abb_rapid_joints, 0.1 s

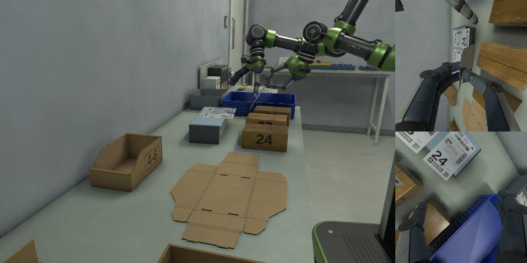R joints -5 17 87 30 -105 51, 609 -117 148, 41 4 -91, 66 -71 27, 126, tips 0 -75 146, 12 74 146, -12 74 146. L joints -27 -7 117 -4 -94 16, 515 46 195, 81 -15 -56, -55 10 -83, 0, tips 0 6 144, 12 -6 145, -12 -5 146. Torso joints 757. Base. Camera 639 1218 374, 12 -94 -30, -99 -13 -1
T_ROB_R: MoveAbsJ [-5.4,16.5,86.6,30.4,-105.0,50.9], vmax, fine, tool0;
T_ROB_R: g_MoveTo 126.1;
T_ROB_R: Set_thumb [0.0,-75.0,145.6];
T_ROB_R: Set_index [11.5,74.4,146.1];
T_ROB_R: Set_middle [-11.5,74.1,146.4];
T_ROB_L: MoveAbsJ [-27.1,-7.2,116.5,-4.4,-93.8,15.5], vmax, fine, tool0;
T_ROB_L: g_MoveTo 0.0;
T_ROB_L: Set_thumb [0.0,5.8,143.8];
T_ROB_L: Set_index [11.5,-6.0,145.5];
T_ROB_L: Set_middle [-11.5,-4.6,146.4];
Set_torso [756.9];
Set_base [0.0,0.0,0.0];

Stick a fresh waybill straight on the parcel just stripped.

T_ROB_R: MoveAbsJ [-8.5,15.6,86.4,32.7,-105.5,51.9], vmax, fine, tool0;
T_ROB_R: Set_thumb [0.0,-74.2,145.8];
T_ROB_R: Set_index [11.5,74.3,146.2];
T_ROB_R: Set_middle [-11.5,74.0,146.4];
T_ROB_L: MoveAbsJ [-27.2,-7.4,116.6,-4.5,-93.6,15.6], vmax, fine, tool0;
T_ROB_L: Set_thumb [0.0,-18.0,129.7];
T_ROB_L: Set_index [11.5,12.7,135.4];
T_ROB_L: Set_middle [-11.5,16.9,134.3];
Set_base [0.1,0.2,0.0];
